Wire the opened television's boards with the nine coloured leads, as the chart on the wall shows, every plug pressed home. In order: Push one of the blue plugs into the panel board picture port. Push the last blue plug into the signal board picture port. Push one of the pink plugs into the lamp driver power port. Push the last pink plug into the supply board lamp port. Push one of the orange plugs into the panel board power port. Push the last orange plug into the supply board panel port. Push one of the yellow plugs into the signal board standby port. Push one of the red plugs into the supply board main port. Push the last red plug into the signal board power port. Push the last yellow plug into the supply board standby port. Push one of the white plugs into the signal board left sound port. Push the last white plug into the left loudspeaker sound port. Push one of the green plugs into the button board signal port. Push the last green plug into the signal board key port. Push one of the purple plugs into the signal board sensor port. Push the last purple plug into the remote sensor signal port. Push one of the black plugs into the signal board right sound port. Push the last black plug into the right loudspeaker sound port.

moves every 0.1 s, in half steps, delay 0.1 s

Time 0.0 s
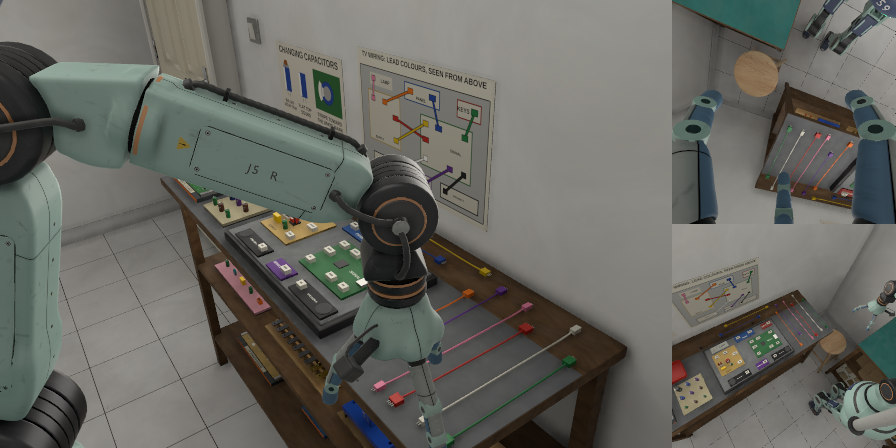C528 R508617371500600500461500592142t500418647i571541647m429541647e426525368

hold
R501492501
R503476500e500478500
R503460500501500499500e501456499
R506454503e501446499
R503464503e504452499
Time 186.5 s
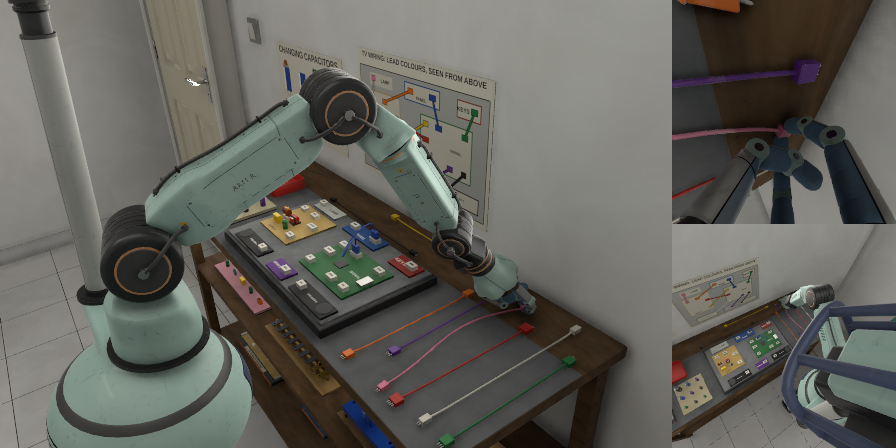C528 R581680486561579509578438511018t500527599i511503646m488503645e494560465

Rt500501502
Rt500501502
Ri485497492m515498492
Rt500500499i485498493
Rt500499498
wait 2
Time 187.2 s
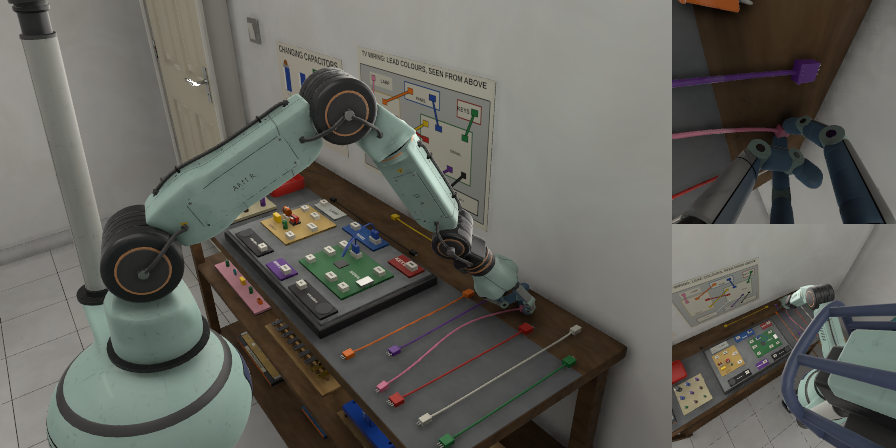C528 R581680486561579509578438511018t500528600i511501645m489501644e494560465

hold
R498478501500500497500
R498452501502502496500
R496424505510508493500
R493408507516516491500
R489396513522522489500
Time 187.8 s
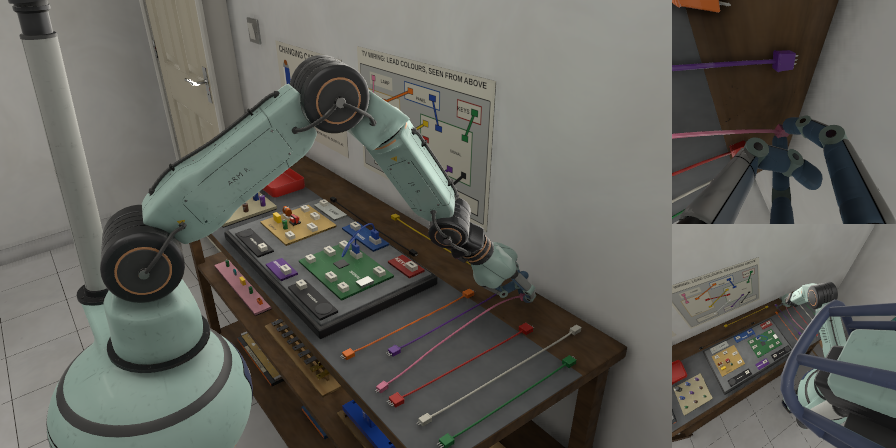C528 R581672487563577509577437508018t500527600i511501645m489501644e490553465

R486386518529524489500
R482386523532526489500
R481390528535526490500
R478394538539526489500
R476398545542526489500
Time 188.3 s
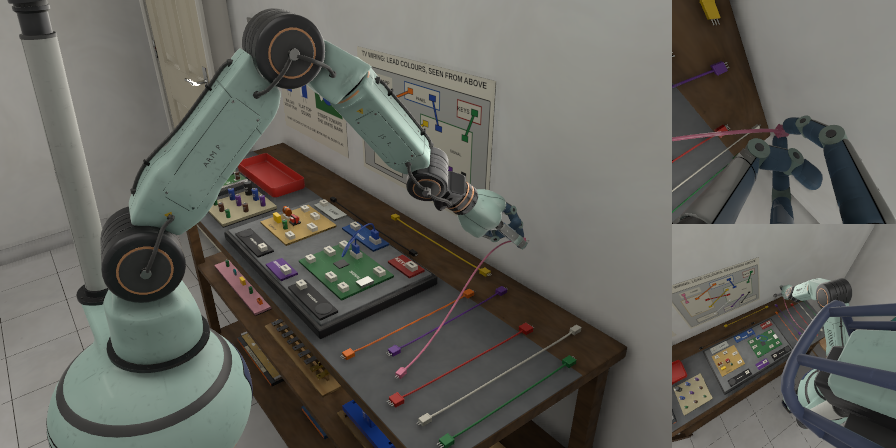C528 R576639492574566513567431471018t500527600i511501645m489501644e474535463

R468404555544524493500
R463414564545520494500
R456428576548518498500
R450440588550518501500
R448456595551518505500
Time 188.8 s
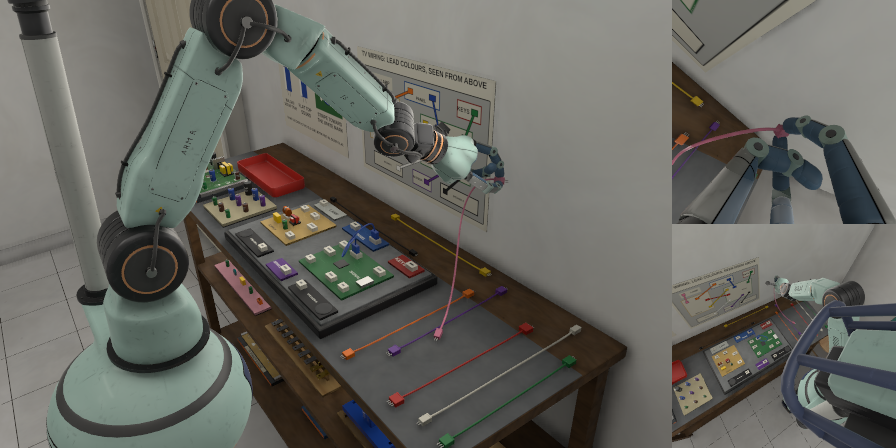C528 R567614509581554522552449432018t500527600i511501645m489501644e458524463

R447470598550516508500
R444482600550514511500
R440488601552516514500
R441492599551516515500
R440496601550516518500
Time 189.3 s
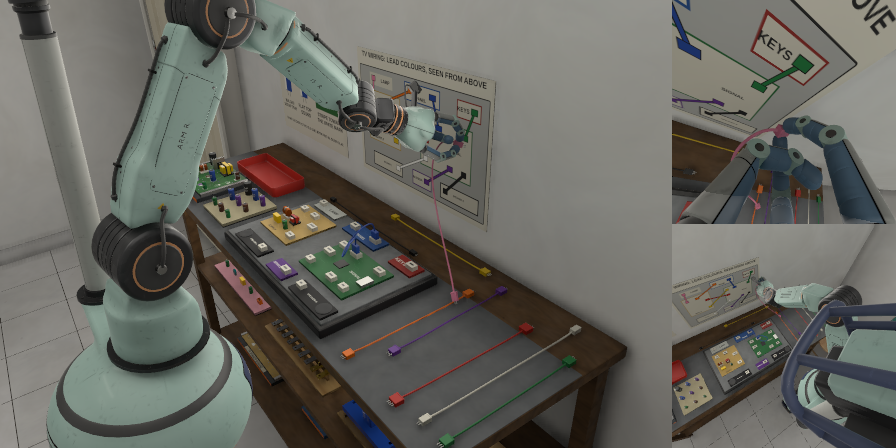C528 R551606536582548533541493409018t500527600i511501645m489501644e450522469

R434506597548516522500
R430516590546518523500
R423528578542518524500
R419538569539518526500
R418540567537518527500
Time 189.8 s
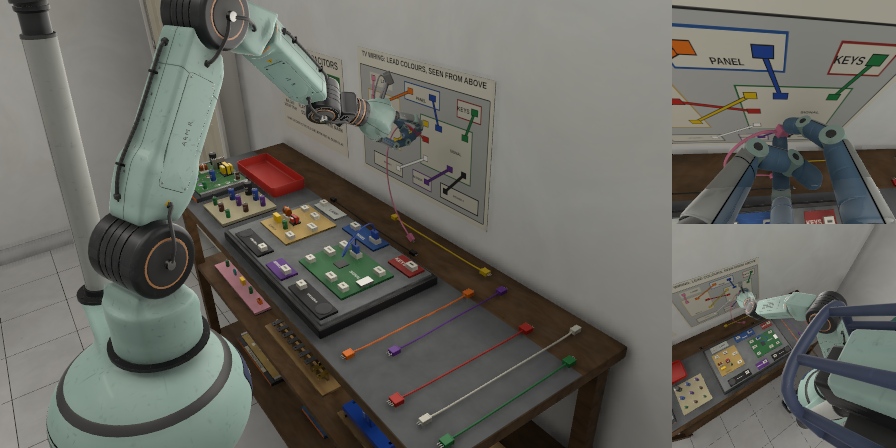C528 R532609562578547540521541411018t500527600i511501645m489501644e446525480

R416540571536518529500
R417542570533518528500
R417546570532520527500
R418550567528520524500
R415556567528520524500
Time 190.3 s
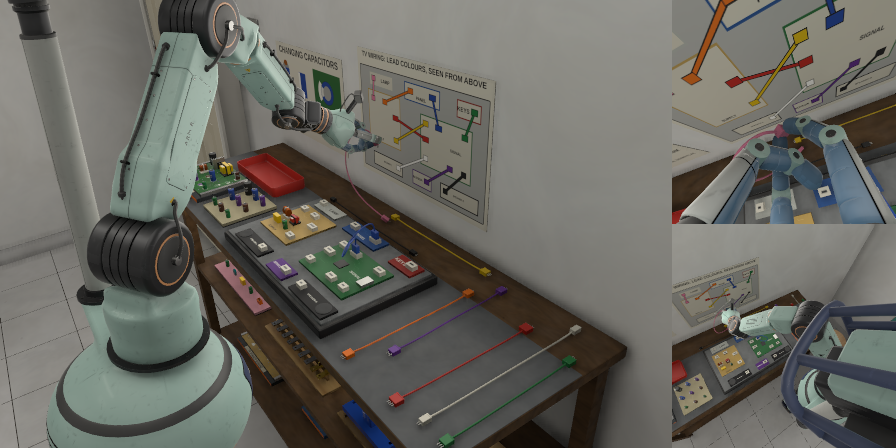C528 R509621581573553543491570429018t500527600i511501645m489501644e440531492

R419564561525518524500
R426570558521518522500
R433580551520520520500
R442588542517520520500
R457586533512518516500
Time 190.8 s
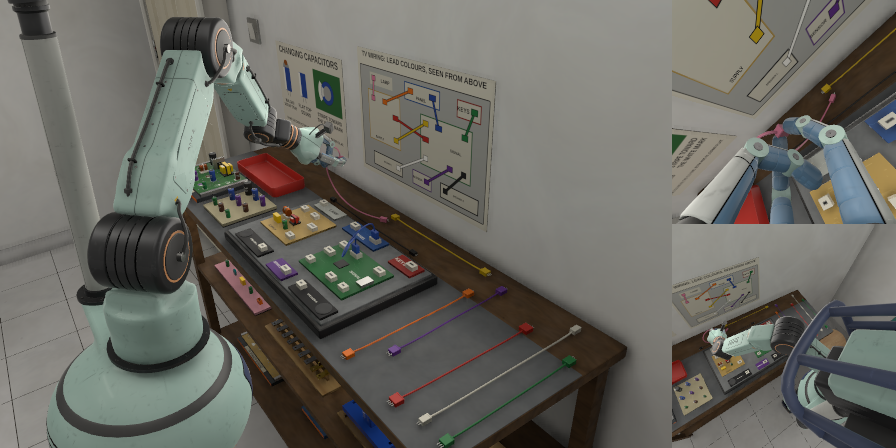C528 R488640597569559541462578451018t500527600i511501645m489501644e433544508

R469584525509516513500
R482570513506512508500
R491554504502506506500
R496530501
hold
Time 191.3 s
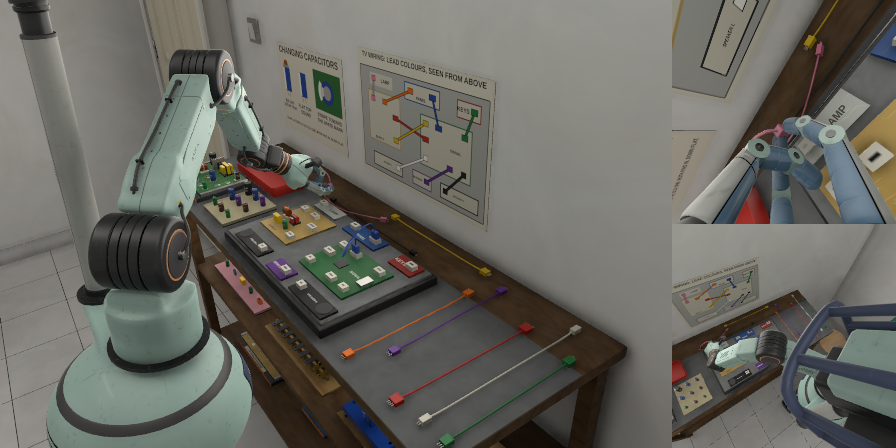C528 R480661603568564536448577462018t500527600i511501645m489501644e431559519

hold
R500500500500500500500
hold
R489504498497500500500
R478508494492502499500
R476510495492502499500
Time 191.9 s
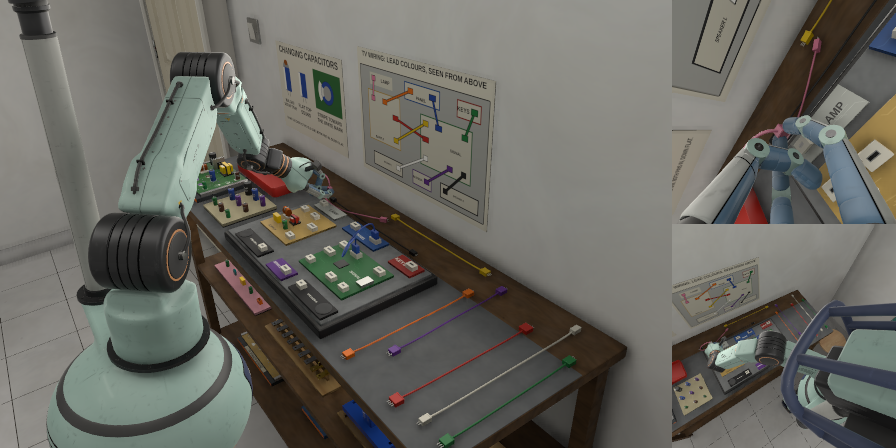C528 R479662603568564536448576462017t500527600i511501645m489501644e430560520

R480508497492502499500
R490508500
R498510504
R501510504
R501508504
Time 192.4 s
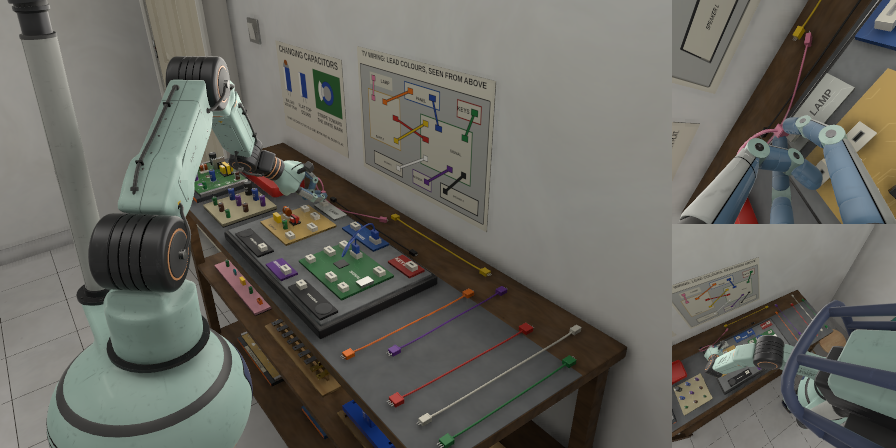C528 R475665602569565531448575458018t500527600i511501645m489501644e428562521

R501508504
R500508503
R501510502
R502510499
R502512499
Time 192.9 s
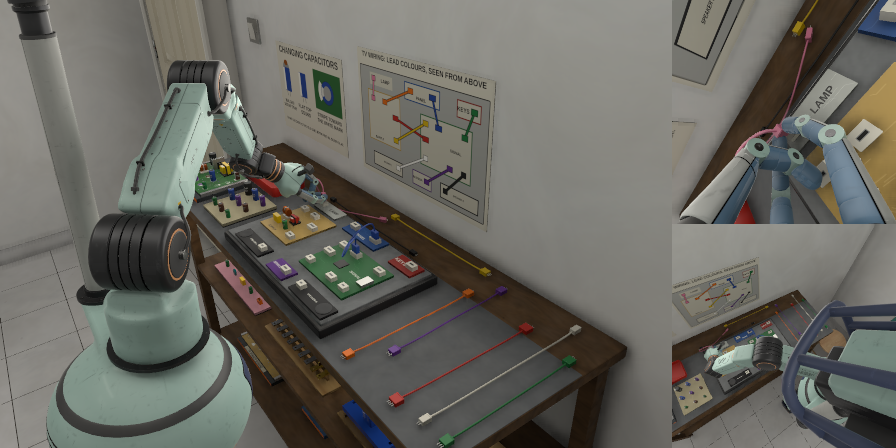C528 R475666603569565531448575458017t500527600i512499644m489500644e428564522

R503512500
R503510500
R503510500
hold
hold
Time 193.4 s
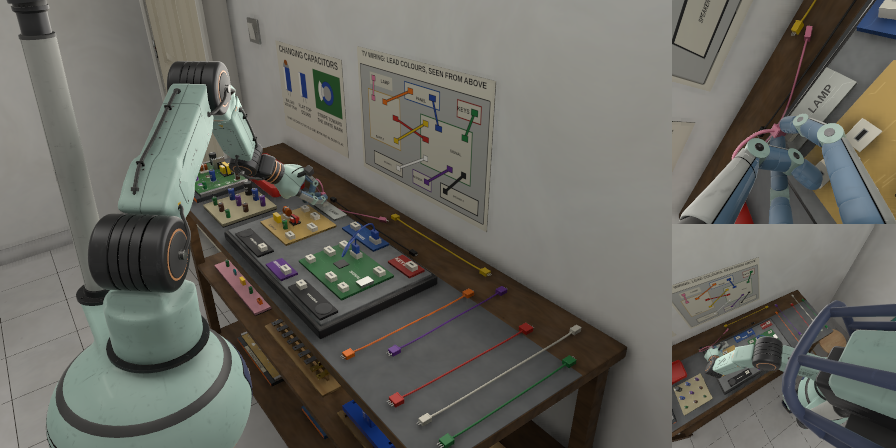C528 R475667603569565531448575458018t500527600i511497643m489498643e427564523

hold
hold
hold
hold
hold
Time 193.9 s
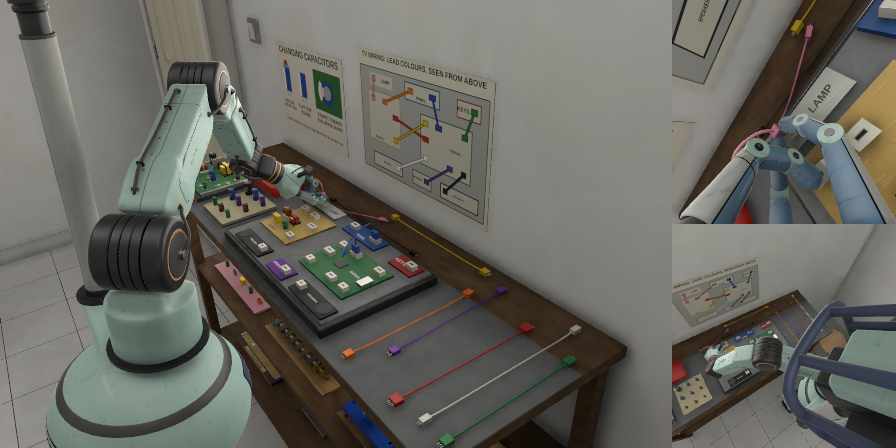C528 R475667603569565531448575458018t500527600i511497643m489498643e427564523

hold
hold
hold
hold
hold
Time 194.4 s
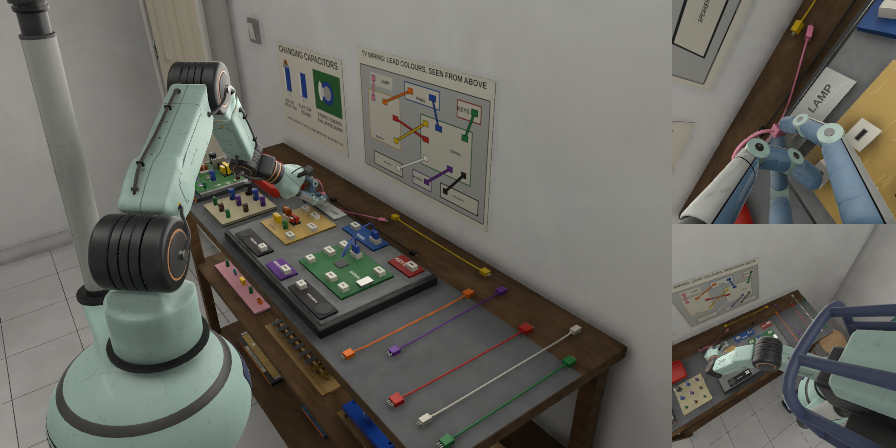C528 R475667603569565531448575458018t500527600i511497643m489498643e427564523

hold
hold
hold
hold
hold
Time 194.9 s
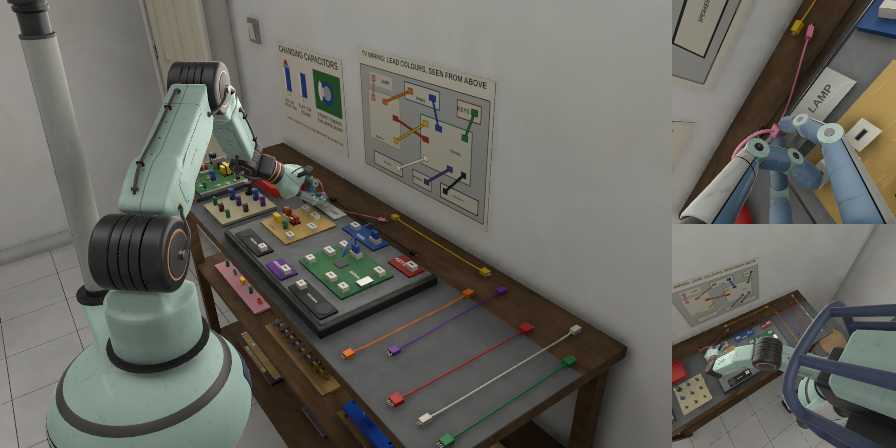C528 R475667603569565531448575458018t500527600i511497643m489498643e427564523

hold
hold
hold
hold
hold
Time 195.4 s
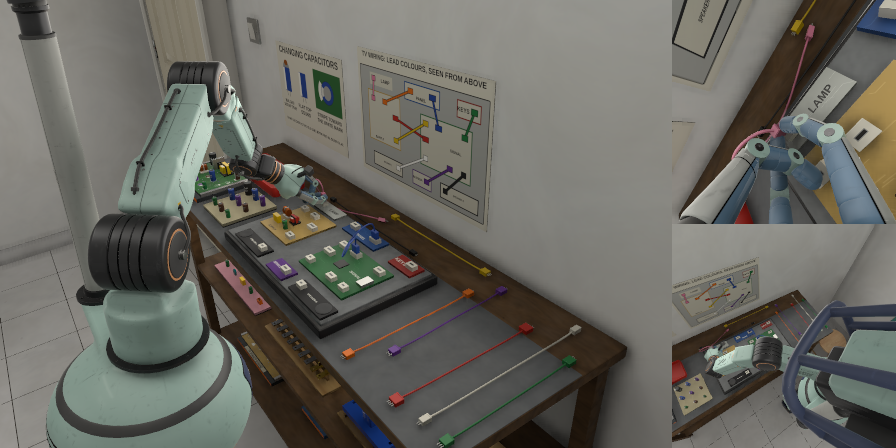C528 R475667603569565531448575458018t500527600i511497643m489498643e427564523

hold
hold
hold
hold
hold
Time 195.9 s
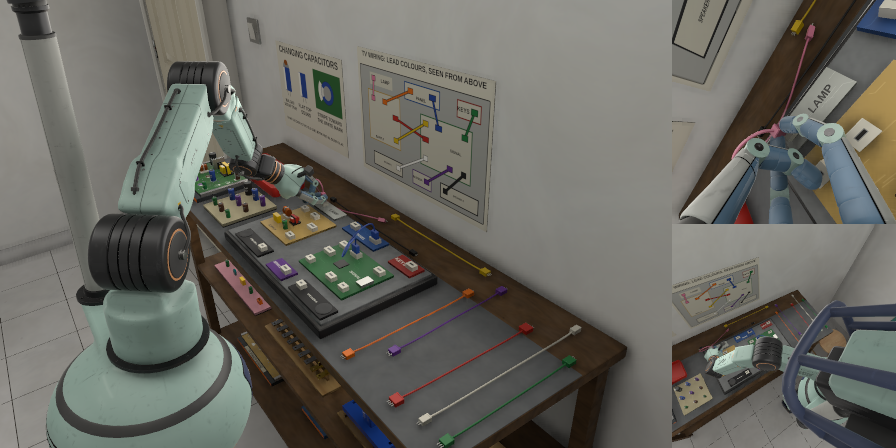C528 R475667603569565531448575458018t500527600i511497643m489498643e427564523

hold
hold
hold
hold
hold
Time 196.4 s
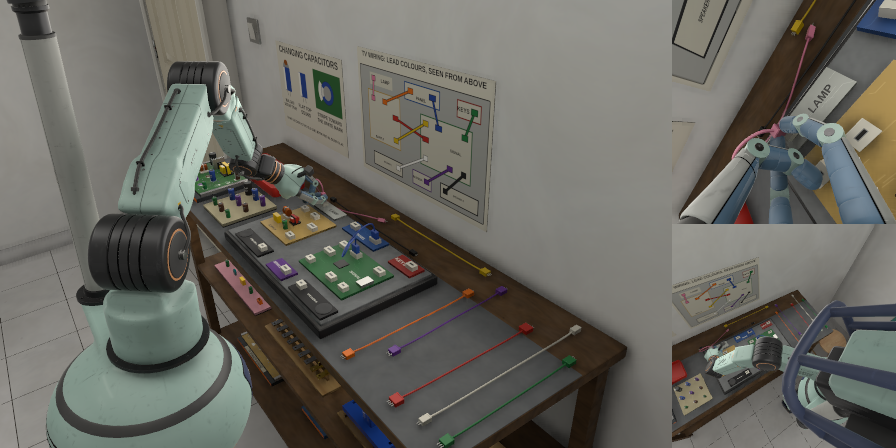C528 R475667603569565531448575458018t500527600i511497643m489498643e427564523

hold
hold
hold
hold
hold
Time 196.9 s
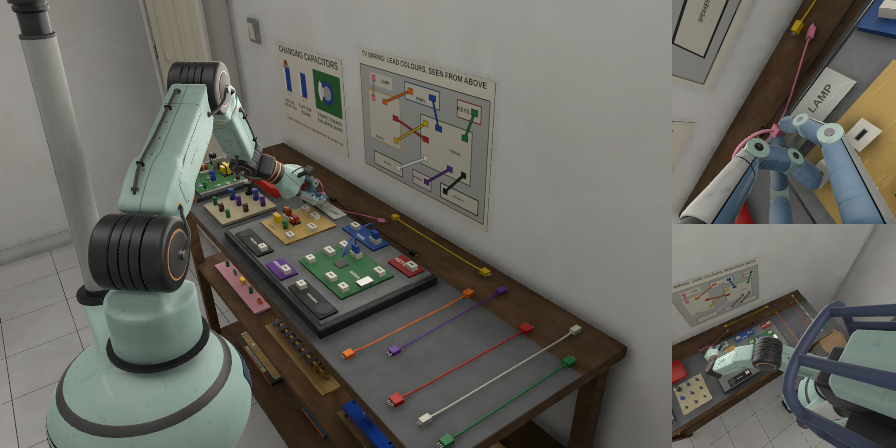C528 R475667603569565531448575458018t500527600i511497643m489498643e427564523

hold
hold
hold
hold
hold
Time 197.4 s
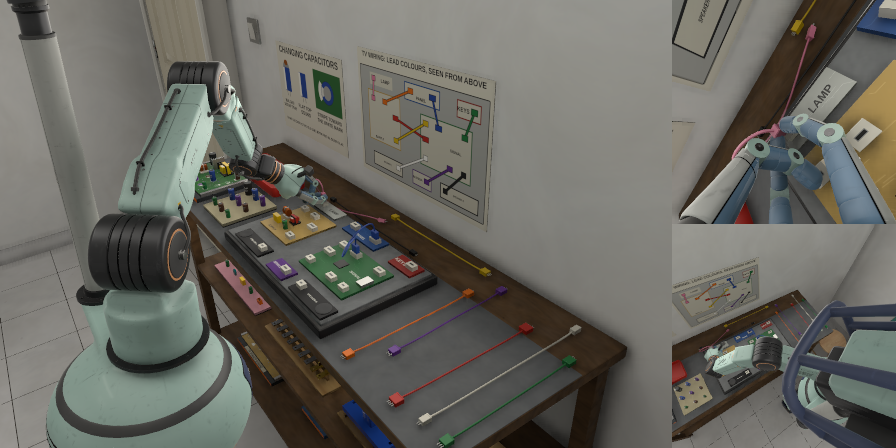C528 R475667603569565531448575458018t500527600i511497643m489498643e427564523

R503502500
R503498500
R501498502
R498502501
R499502498
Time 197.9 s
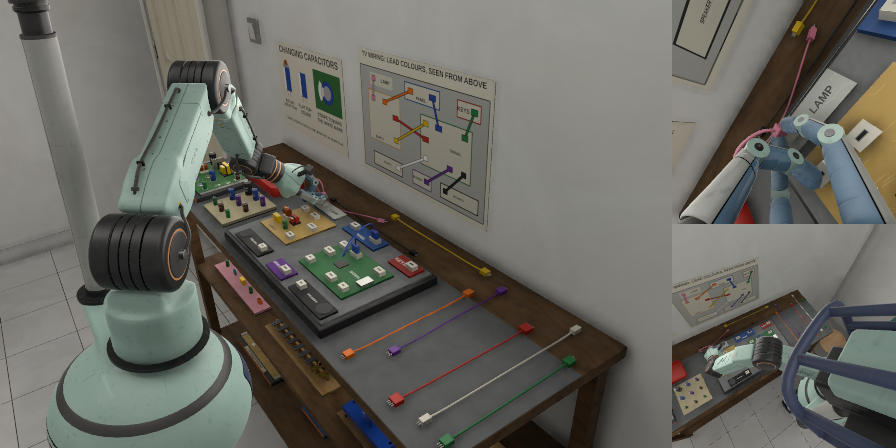C528 R475666603569565531448575458017t500527600i511498644m489499643e428564522

R503502498
hold
R503502500
R502502503
hold
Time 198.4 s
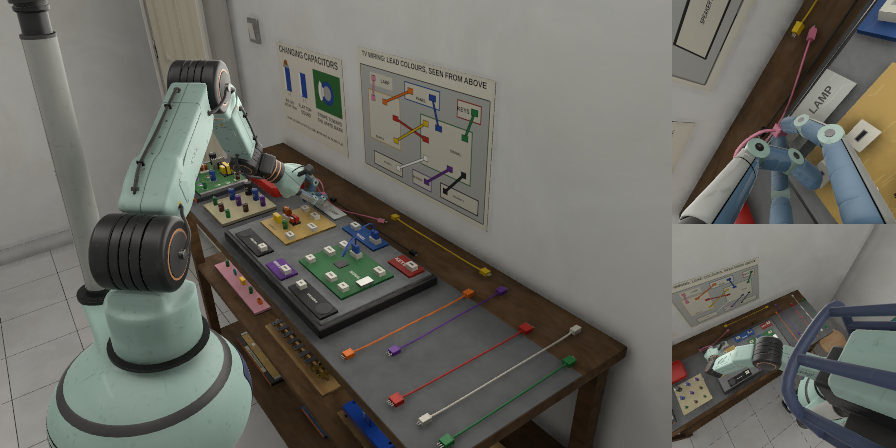C528 R475666603569565531448575458018t500527600i511498644m489499644e428564522

R498502501
R497502500
hold
R502504499
R503506500
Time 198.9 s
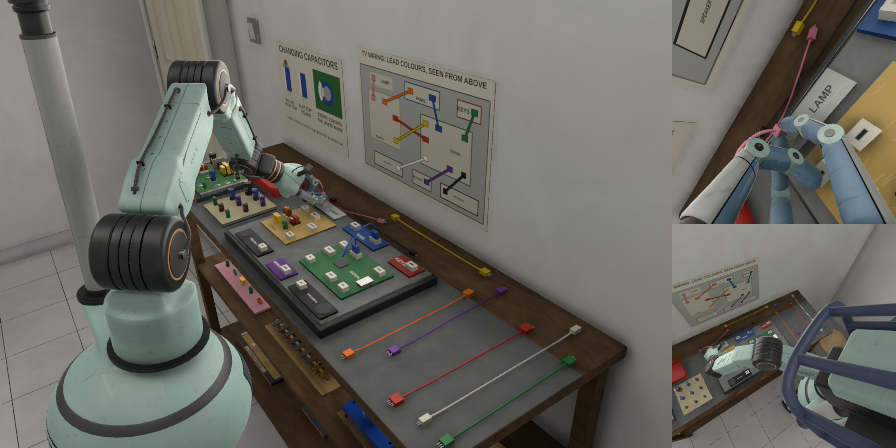C528 R474666603569565531448575458017t500527600i511498644m489499644e427564522

R503510500
hold
R503512500
hold
hold
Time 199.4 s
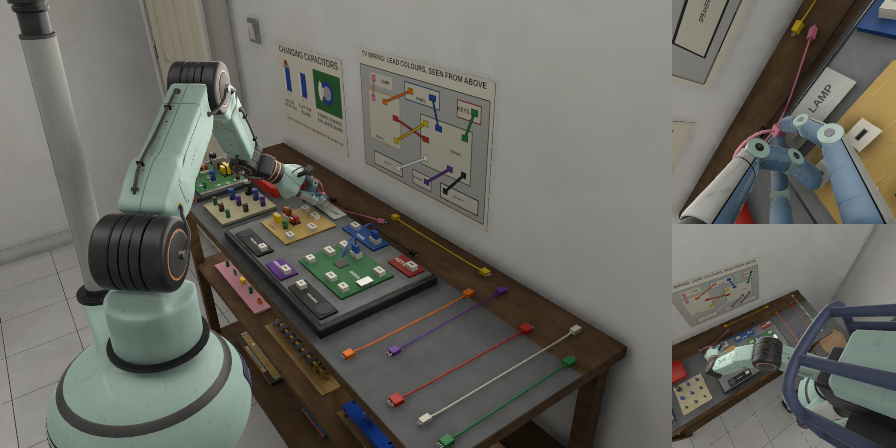C528 R475667603569565531448575458018t500527600i512497643m489498643e427564523

hold
hold
hold
hold
hold
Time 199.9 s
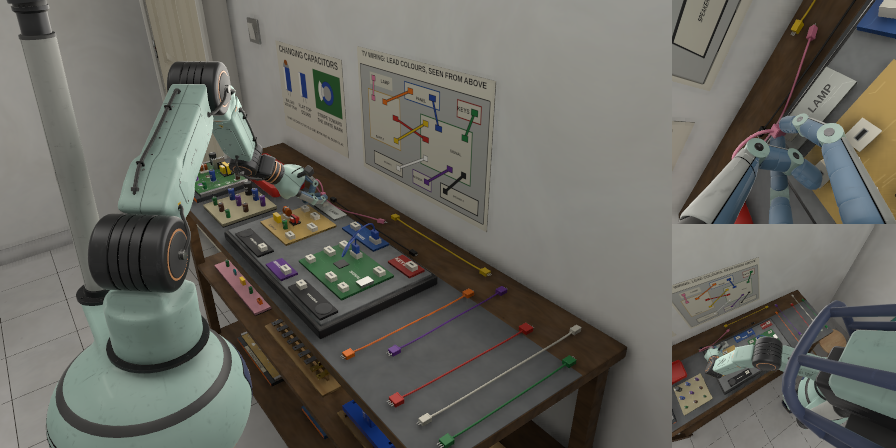C528 R474667603569565532448575458018t500527600i511496643m489498643e427564523

hold
Rt500500499
hold
hold
Rt500500501i484501492m515500493
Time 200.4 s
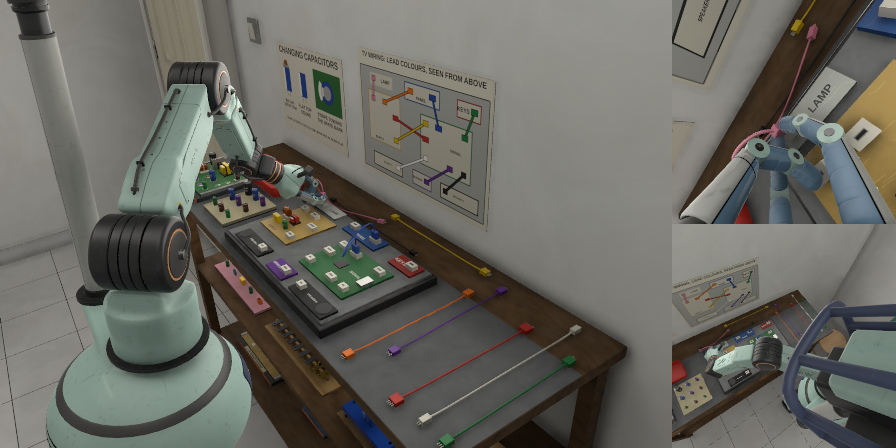C528 R474667603569565532448575458018t500527599i511496643m489498643e427564523

Ri483500491m517499491
Rt500501502
Rt500501503i483502493
Rt500501501m516501492
Rt500500498
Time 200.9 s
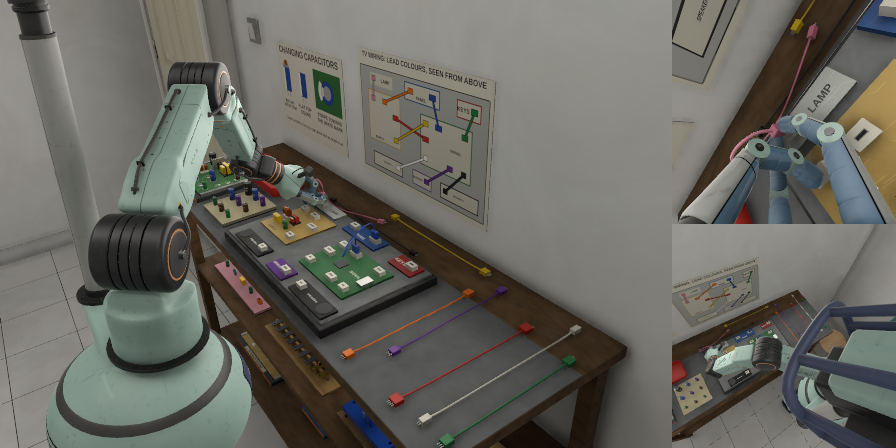C528 R475668603569565531448575458019t500528601i511495642m489496642e427565523

Rt500499497
hold
hold
hold
hold
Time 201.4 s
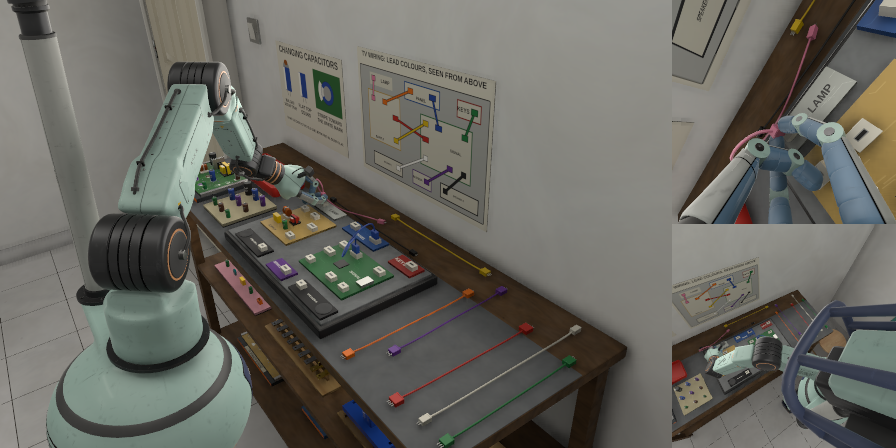C528 R475668603569565531448575458018t500528599i511495642m489496641e428565523

hold
hold
hold
hold
hold
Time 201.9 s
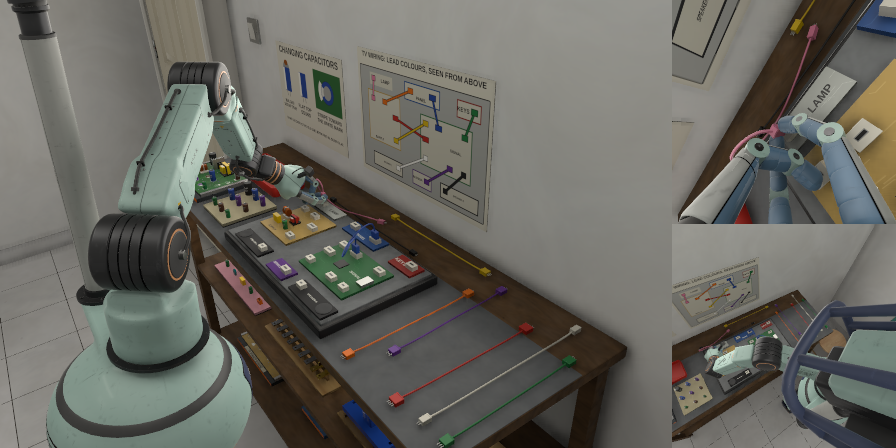C528 R475668603569565531448575458018t500527599i511495642m489496641e428565523

hold
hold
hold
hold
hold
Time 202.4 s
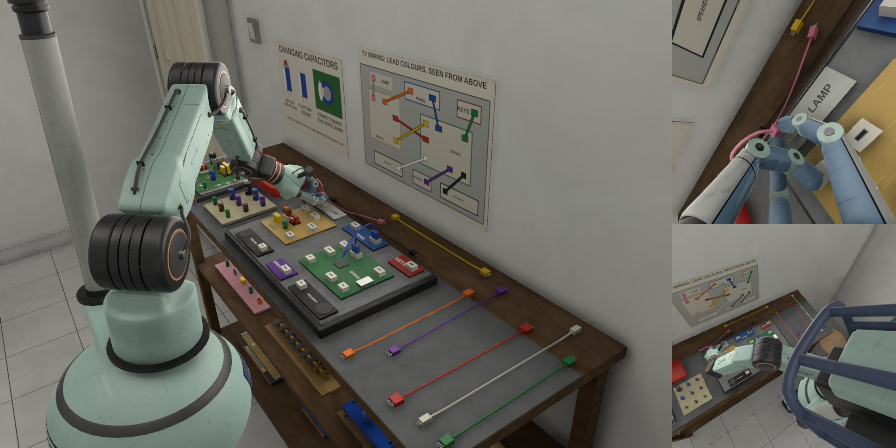C528 R475668603569565531448575458018t500527599i511495642m489496641e428565523

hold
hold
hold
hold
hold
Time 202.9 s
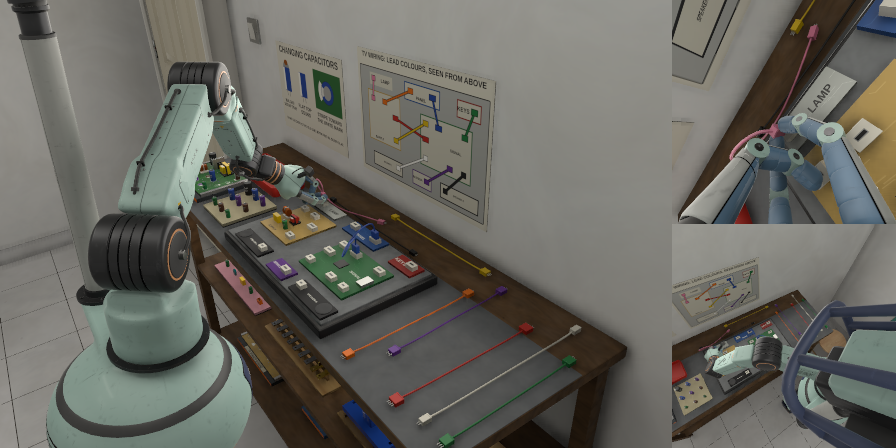C528 R475668603569565531448575458018t500527599i511495642m489496641e428565523

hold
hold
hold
R501498502
R501492502
R503486498505500504500
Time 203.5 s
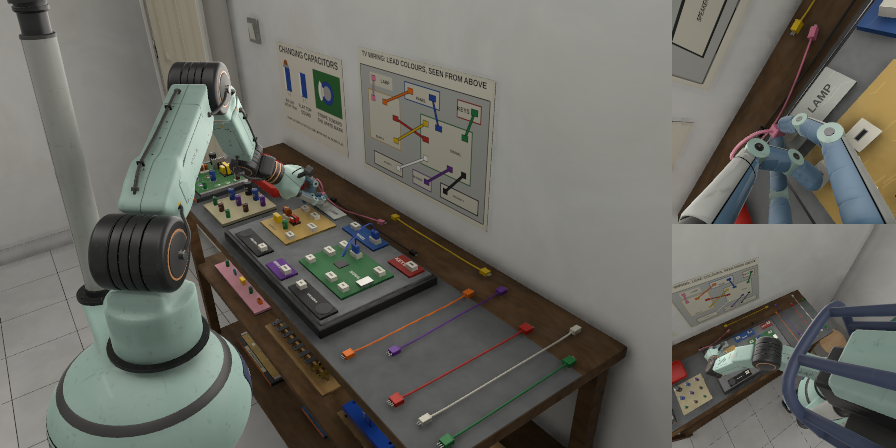C528 R475667603569565531448575458018t500527599i511495642m489496642e427564522

R503484493512500506500
R500488490515500507500
R500492490515500507500
R500496493509500506500
hold
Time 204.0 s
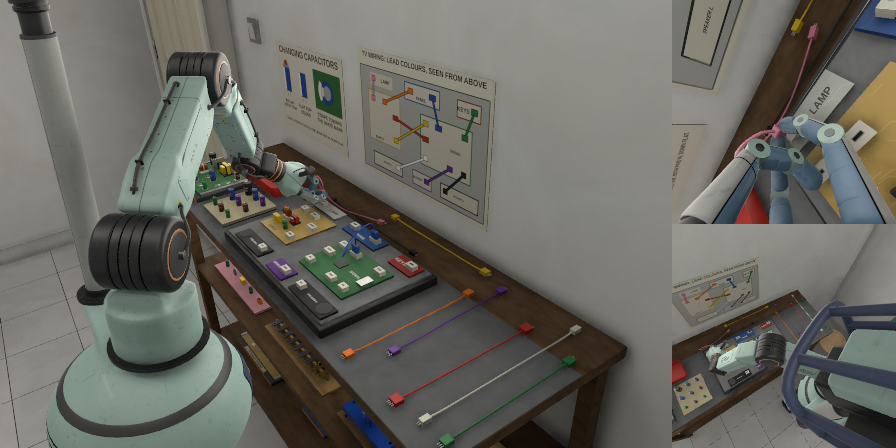C528 R475664601566565538444576466018t500527599i511497643m489499642e429559519

hold
hold
R498500501500504503500
R497502502499508508500
R497502502499510508500
